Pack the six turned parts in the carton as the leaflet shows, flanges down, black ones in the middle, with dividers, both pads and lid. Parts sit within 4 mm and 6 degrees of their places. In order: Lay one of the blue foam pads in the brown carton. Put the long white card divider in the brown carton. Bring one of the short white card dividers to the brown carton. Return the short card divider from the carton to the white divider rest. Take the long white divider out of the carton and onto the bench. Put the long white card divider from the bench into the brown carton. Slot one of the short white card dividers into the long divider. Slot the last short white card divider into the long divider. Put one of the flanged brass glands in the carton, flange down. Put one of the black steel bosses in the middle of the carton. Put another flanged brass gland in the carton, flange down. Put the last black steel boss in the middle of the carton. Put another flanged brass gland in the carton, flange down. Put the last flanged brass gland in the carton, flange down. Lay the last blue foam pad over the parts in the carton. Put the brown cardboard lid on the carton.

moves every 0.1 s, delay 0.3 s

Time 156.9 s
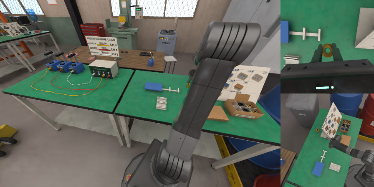C543 R606617398497593537600505495026e555520313

R534499460502504501500
R537499463502504500500
R540500466502505499500
R542502470503505499500
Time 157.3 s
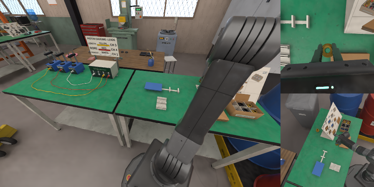C543 R619617382497592539599508490026e560519305

R544503473503504498500
R547504478504503498500
R548505483504502497500
R550506486504501497500
